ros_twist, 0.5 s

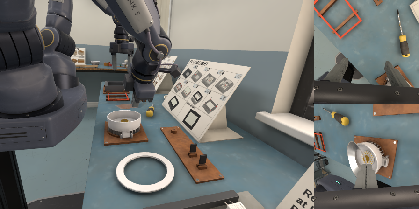R 345 -133 130, -6 59 -81, 9 -80 -59, 0. L 331 210 196, 0 0 -100, 73 -68 0, 80. Base. Camera 263 -646 293, 27 91 -31, 96 -27 6

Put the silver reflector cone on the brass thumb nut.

right_twist: {linear: {x: -0.029, y: 0.036, z: -0.039}, angular: {x: -0.01, y: 0.00, z: 0.12}}
right_gripper: {position: 0.000}
left_twist: {linear: {x: 0.000, y: 0.000, z: 0.000}, angular: {x: 0.00, y: 0.00, z: 0.00}}
left_gripper: {position: 0.080}
cmd_vel: {linear: {x: 0.000, y: 0.000}, angular: {z: 0.000}}
